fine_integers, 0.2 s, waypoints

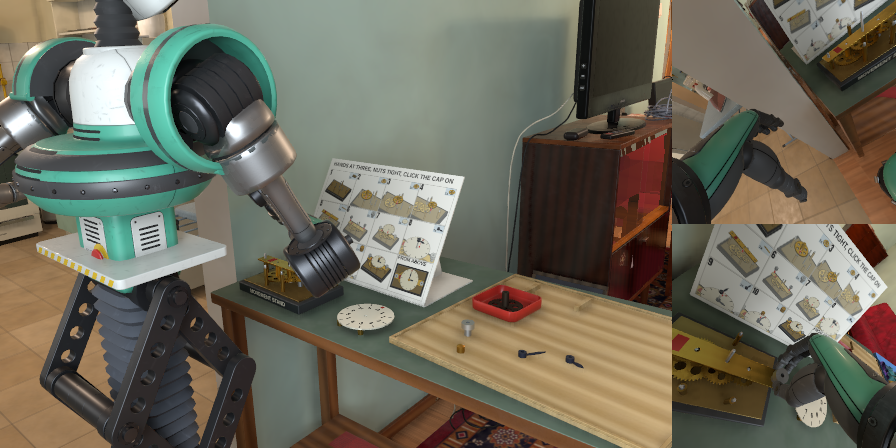R 403 26 919, 2 0 -100, 98 -22 2, 16, tips 15 30 124, 25 60 126, 6 63 126, -10 43 56, -22 42 51. L 229 383 941, 0 0 -100, -100 0 0, 96, tips 15 12 123, 21 -106 124, 4 -106 125, -13 -107 122, -28 -104 102. Base. Camera -470 -890 1390, 69 66 -29, 68 -73 -5
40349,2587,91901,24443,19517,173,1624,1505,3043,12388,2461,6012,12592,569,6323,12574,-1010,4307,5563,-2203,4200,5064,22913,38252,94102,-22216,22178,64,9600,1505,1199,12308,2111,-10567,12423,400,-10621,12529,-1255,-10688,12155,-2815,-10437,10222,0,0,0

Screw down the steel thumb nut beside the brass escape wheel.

40178,2378,91734,23428,20722,10,1761,1494,3020,12358,2457,6117,12591,569,6400,12554,-1023,4335,5551,-2165,4201,5057,22880,38147,94147,-22211,22171,70,9600,1502,1199,12308,2112,-10567,12423,400,-10620,12530,-1256,-10690,12154,-2816,-10436,10223,-8,-4,2
